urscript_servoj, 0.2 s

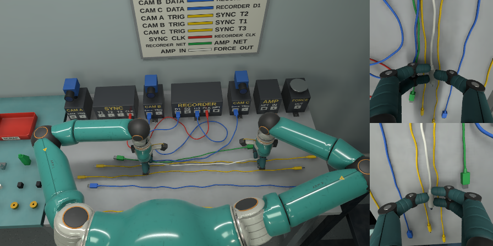R joints 77 105 -49 130 99 -80 53, 390 -341 823, 0 0 -100, 100 -7 0, 5, tips 0 -13 129, 12 8 130, -12 10 130. L joints 107 54 -66 125 91 -94 94, 394 75 822, 0 0 -100, -100 1 0, 5, tips 0 13 129, 12 -9 130, -12 -10 130. Torso joints 347. Base. Camera -201 -72 1913, 58 0 -81, -4 -100 -3
servoj([1.3400, 1.8321, -0.8468, 2.2622, 1.7205, -1.3878, 0.9240]) # right
rq_move(246) # right
set_thumb([0.000, -0.013, 0.129]) # right
set_index([0.012, 0.008, 0.130]) # right
set_middle([-0.012, 0.010, 0.130]) # right
servoj([1.8652, 0.9461, -1.1556, 2.1806, 1.5810, -1.6415, 1.6371]) # left
rq_move(245) # left
set_thumb([0.000, 0.013, 0.129]) # left
set_index([0.012, -0.009, 0.130]) # left
set_middle([-0.012, -0.010, 0.130]) # left
set_torso([0.347])
set_base([0.000, 0.000, 0.0000])

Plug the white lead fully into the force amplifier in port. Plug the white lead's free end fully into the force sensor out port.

servoj([1.3718, 1.8490, -0.8146, 2.2525, 1.7726, -1.4326, 0.8925]) # right
rq_move(255) # right
set_thumb([0.000, -0.006, 0.126]) # right
set_index([0.012, 0.003, 0.127]) # right
set_middle([-0.012, 0.005, 0.127]) # right
servoj([1.8942, 0.9442, -1.1331, 2.1751, 1.6211, -1.6624, 1.6436]) # left
rq_move(255) # left
set_thumb([0.000, 0.007, 0.126]) # left
set_index([0.012, -0.005, 0.128]) # left
set_middle([-0.012, -0.005, 0.128]) # left
set_base([0.000, 0.000, 0.0003])
